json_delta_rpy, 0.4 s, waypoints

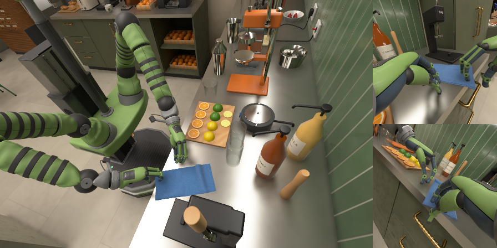R 510 -352 6, 26 24 -94, 83 44 34, 39, tips 15 14 147, 23 68 144, 6 68 143. L 581 -244 22, 5 -54 -84, -82 46 -34, 9, tips 14 -27 146, 23 -51 144, 6 -51 144. Camera 828 -546 707, -30 56 -77, 94 32 -14

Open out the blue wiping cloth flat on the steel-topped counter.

{"right": {"position": {"x": -0.2, "y": -0.3, "z": -1.1}, "rotation": {"roll": -0.1, "pitch": 0.2, "yaw": -0.1}, "grip": 0.32, "thumb": {"thumb_x": 0.1, "thumb_y": 0.2, "thumb_z": 0.0}, "index": {"index_x": 0.0, "index_y": -0.6, "index_z": -0.1}, "middle": {"middle_x": -0.2, "middle_y": -2.1, "middle_z": -0.2}}, "left": {"position": {"x": -15.4, "y": -26.4, "z": 9.4}, "rotation": {"roll": -0.1, "pitch": 0.1, "yaw": 5.2}, "grip": 0.05, "thumb": {"thumb_x": 0.9, "thumb_y": -3.1, "thumb_z": 0.0}, "index": {"index_x": -0.3, "index_y": -0.4, "index_z": 0.6}, "middle": {"middle_x": 0.0, "middle_y": 0.1, "middle_z": 0.0}}}
